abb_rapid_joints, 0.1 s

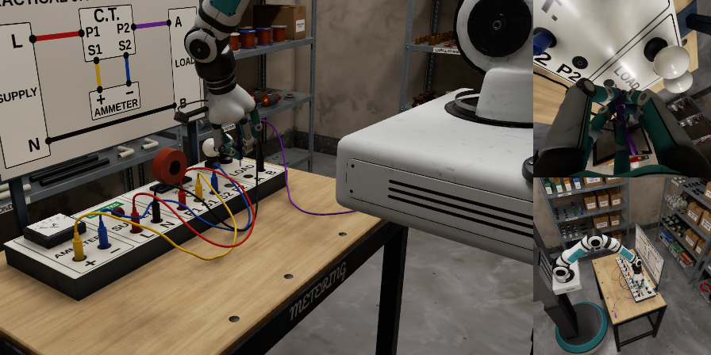R joints 5 46 95 -33 42 109, 630 -140 901, 1 -36 -93, 2 -93 36, 9, tips 0 -22 143, 10 -3 145, 6 6 142, -4 6 142, -8 -3 145. Torso joints 739. Base. Camera -137 677 1267, 61 -71 -36, -76 -65 -1
MoveAbsJ [5.1,45.7,94.9,-32.6,41.5,108.9], vmax, fine, tool0;
g_MoveTo 8.9;
Set_thumb [0.0,-22.0,142.9];
Set_index [10.0,-2.6,145.0];
Set_middle [5.6,6.2,142.2];
Set_ring [-3.9,5.8,141.6];
Set_little [-8.0,-2.8,144.9];
Set_torso [738.5];
Set_base [0.0,0.0,0.0];

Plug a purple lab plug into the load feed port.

MoveAbsJ [6.3,45.3,97.1,-30.3,38.7,106.7], vmax, fine, tool0;
g_MoveTo 9.6;
Set_thumb [0.0,-8.4,135.4];
Set_index [-17.9,6.3,122.1];
Set_middle [-8.9,-11.9,124.5];
Set_ring [9.1,-12.0,124.6];
Set_little [19.2,6.6,121.7];
